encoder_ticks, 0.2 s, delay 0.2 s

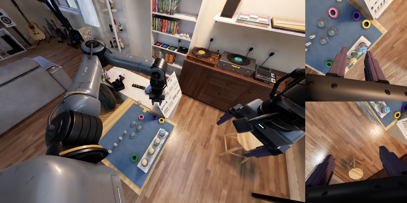R joints 150 -7 -130 86 -43 62 -172, 461 47 1424, 0 0 -100, 0 100 0, 94. L joints 118 75 -124 118 -81 0 13, 385 420 1162, 2 4 -100, 88 -48 0, 38. Torso joints 774. Base. Camera 191 66 1738, 25 53 -81, 91 -42 0
3755,1971,571,3025,1554,2759,90,94,3387,2903,636,3392,1125,2050,2191,38,774,0,0,2048

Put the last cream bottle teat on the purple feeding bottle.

3756,1970,571,3024,1554,2760,89,94,3320,2995,606,3304,1197,1957,1986,38,774,0,0,2048
